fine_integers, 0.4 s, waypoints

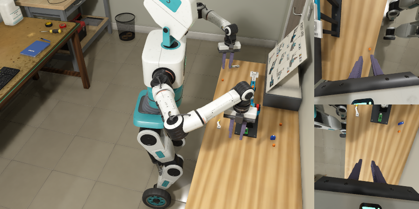R 400 -420 1064, 0 0 -100, 98 -17 0, 35. L 397 280 951, 0 0 -100, -98 -18 0, 30. Base. Camera 211 -1396 2110, -12 74 -67, 99 13 -4
39959,-41964,106401,24068,20179,51,3525,39711,28026,95082,-24067,20124,16,2984,0,0,0

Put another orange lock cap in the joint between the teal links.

39970,-41969,106388,24066,20181,50,3524,37988,26112,89608,-23262,21094,-40,2984,-2,-2,-2
